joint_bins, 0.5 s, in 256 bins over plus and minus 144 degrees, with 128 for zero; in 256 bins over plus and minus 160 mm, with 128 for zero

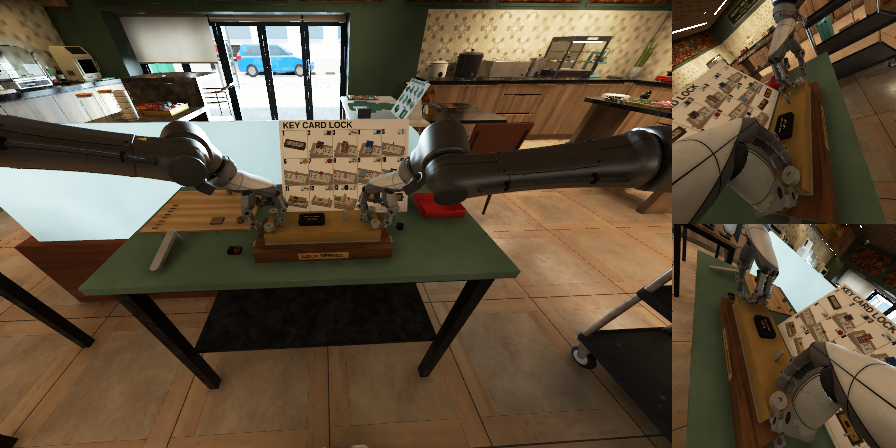R joints 95 72 -88 128 76 -47 43, 592 -133 100, 0 -1 -100, 73 68 -1, 33, tips 15 26 134, 26 75 136, 7 75 135, -11 44 71. L joints 108 71 -102 121 104 -35 6, 596 142 98, -1 1 -100, -49 87 1, 33, tips 15 -27 134, 25 -76 135, 7 -75 135, -11 -43 71. Torso joints 532. Base. Camera 141 -5 443, 79 -4 -62, -6 -100 0

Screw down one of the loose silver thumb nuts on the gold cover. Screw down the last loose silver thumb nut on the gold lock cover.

124 123 139 112 167 117 64 81 128 128 128 128 128 128 128 128 128 128 128 128 125 126 130 136 94 107 192 80 128 128 128 128 128 128 128 128 128 128 128 128 128 128 128 128
